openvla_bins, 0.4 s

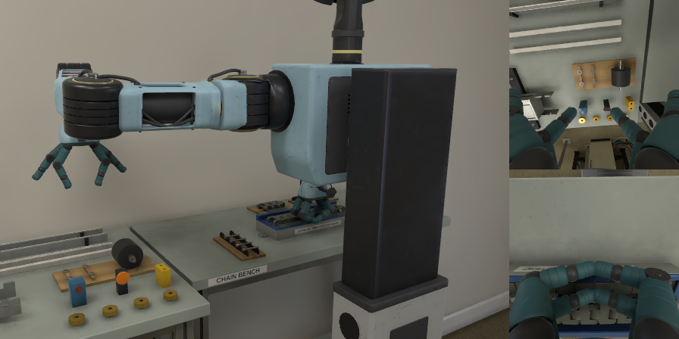R 163 156 1405, -1 97 22, -85 11 -52, 0, tips 19 -4 108, 19 5 109, -19 4 108, -19 -6 108. L -383 22 1097, -1 98 22, 90 -9 42, 112, tips 19 92 115, 19 -92 115, -19 -32 131, -19 31 132. Base. Camera 483, 1 -98 -22

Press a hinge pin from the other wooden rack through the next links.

131 130 123 128 128 128 0 128 128 128 128 128 128 128 128 128 128 128 128 128 128 129 128 128 128 255 128 128 128 128 128 128 128 128 128 128 128 128 128 128 128
